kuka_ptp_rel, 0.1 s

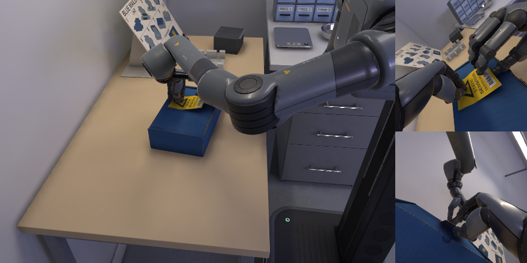R joints -3 17 -53 100 -93 -61 100, 490 -17 113, 86 -10 -50, 49 -7 87, 26, tips 17 25 124, 25 68 125, 6 68 124, -14 68 121. L joints 65 39 -67 86 101 -54 -43, 575 -28 92, 0 -5 -100, 3 100 -5, 0, tips 15 -44 122, 24 -50 124, 6 -49 123, -13 -52 121. Torso joints 678. Base. Camera 348 865 699, 14 -76 -63, -99 -16 -3

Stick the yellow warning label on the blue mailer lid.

R: GRIP(26.4)
